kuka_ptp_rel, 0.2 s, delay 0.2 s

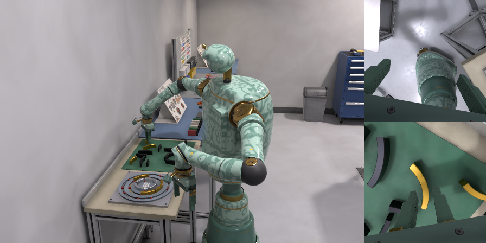R joints 67 84 -98 79 112 -65 -3, 332 -605 917, 1 0 -100, 25 -97 0, 25. L joints 56 69 -65 129 108 -109 108, 337 297 1024, 0 0 -100, 27 -96 0, 110. Torso joints 435. Base. Camera 634 1437 1804, -24 -91 -35, -96 26 -3

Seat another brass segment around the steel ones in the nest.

R: PTP_REL {A1 -2.26, A2 -1.95, A3 -0.56, A4 -2.15, A5 -0.06, A6 3.27, A7 -2.04}
L: PTP_REL {A1 -0.05, A2 0.12, A3 0.03, A4 0.11, A5 -0.04, A6 0.08, A7 -0.03}
